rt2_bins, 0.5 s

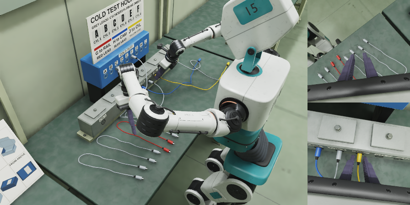R 590 -149 79, 43 0 -90, 0 -100 0, 27. L 370 347 200, -32 19 -93, 50 87 0, 27. Base. Camera -123 986 1103, 40 -61 -68, -83 -56 1

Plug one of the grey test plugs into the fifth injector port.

0 121 128 141 128 128 129 200 128 128 128 128 128 128 201 128 128 128
